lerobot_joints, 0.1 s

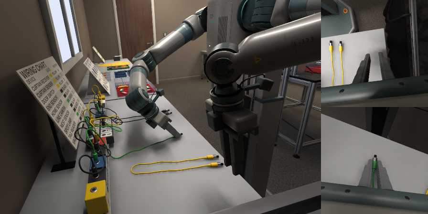R joints 64 -7 -96 68 101 -97 62, 383 120 21, -61 -17 -77, -26 97 0, 13. L joints 101 86 -121 123 86 -81 36, 361 498 127, -17 0 -99, 0 100 0, 24. Torso joints 798. Base. Camera 624 841 447, -22 -90 -36, -96 26 -6
{"right_j1.pos": 63.7, "right_j2.pos": -7.1, "right_j3.pos": -96.1, "right_j4.pos": 68.0, "right_j5.pos": 101.2, "right_j6.pos": -96.8, "right_j7.pos": 62.3, "right_grip.pos": 10, "left_j1.pos": 101.1, "left_j2.pos": 86.4, "left_j3.pos": -120.7, "left_j4.pos": 122.6, "left_j5.pos": 85.7, "left_j6.pos": -80.9, "left_j7.pos": 36.2, "left_grip.pos": 19, "t1.pos": 798.4, "forward.pos": 0.0, "left.pos": 0.0, "turn_left.pos": 0.0}

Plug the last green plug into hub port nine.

{"right_j1.pos": 69.3, "right_j2.pos": -3.3, "right_j3.pos": -94.3, "right_j4.pos": 81.7, "right_j5.pos": 99.7, "right_j6.pos": -94.9, "right_j7.pos": 72.7, "right_grip.pos": 0, "left_j1.pos": 101.2, "left_j2.pos": 86.5, "left_j3.pos": -120.6, "left_j4.pos": 122.7, "left_j5.pos": 85.8, "left_j6.pos": -81.0, "left_j7.pos": 36.3, "left_grip.pos": 19, "t1.pos": 797.9, "forward.pos": -0.2, "left.pos": -0.2, "turn_left.pos": 0.0}
